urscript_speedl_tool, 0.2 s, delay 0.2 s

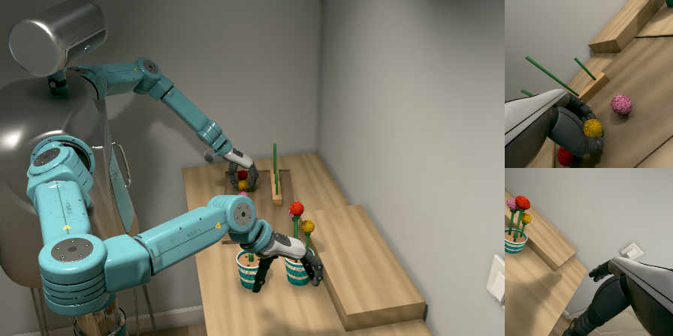R 45 726 799, 0 100 0, 97 0 23, 96, tips 15 -12 123, 21 106 124, 4 106 125. L -61 967 1564, 0 100 0, -100 0 -1, 32, tips 15 -23 124, 24 -69 125, 7 -70 126. Base. Camera 1849, -1 50 87, 100 3 0

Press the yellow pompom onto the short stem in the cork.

speedl(in_tool([0.000, 0.000, 0.000, 0.00, 0.00, 0.00]), a=5) # right
rq_move(0) # right
set_thumb([0.000, 0.000, 0.000]) # right
set_index([0.000, 0.000, 0.000]) # right
set_middle([0.000, 0.000, 0.000]) # right
speedl(in_tool([0.000, 0.000, -0.025, 0.00, 0.00, 0.00]), a=5) # left
rq_move(219) # left
set_thumb([0.000, -0.003, -0.004]) # left
set_index([0.001, -0.005, -0.004]) # left
set_middle([0.000, -0.006, -0.004]) # left
set_base([0.000, 0.000, 0.00])
